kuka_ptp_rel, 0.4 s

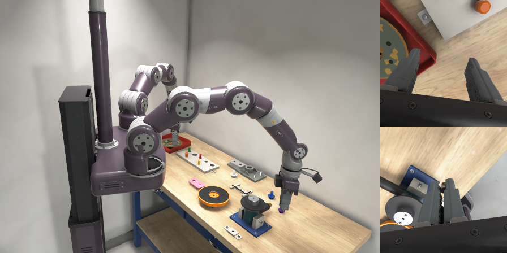R joints 11 48 22 66 0 44 -167, 545 -282 186, -1 -1 -100, -39 -92 1, 9. L joints 52 52 28 71 0 28 109, 338 549 101, 1 2 -100, -33 -95 -2, 67. Torso joints 828. Base. Camera -33 -990 787, 27 90 -35, 96 -27 4

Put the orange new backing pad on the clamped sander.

R: GRIP(0.5)
L: PTP_REL {A1 -9.62, A2 -10.21, A3 8.21, A4 13.60, A5 -0.22, A6 -11.63, A7 -0.10}
L: GRIP(74.3)
